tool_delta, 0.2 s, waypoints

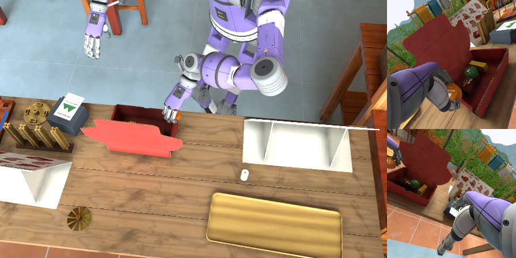R -374 1136 999, -3 100 -9, -31 -9 -95, 96, tips 15 -12 123, 21 104 125, 4 106 125, -12 106 121. L -95 1225 746, -8 99 -10, 60 12 79, 42, tips 15 -18 125, 21 -74 126, 4 -75 126, -13 -69 122. Base. Camera 2142, -1 88 48, 100 2 0

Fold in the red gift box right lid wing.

R500501500500500500500t500500500i500502500m500500500r500500500 L500499500500500500485t503472493i499518496m500511497r500500500 B507467538
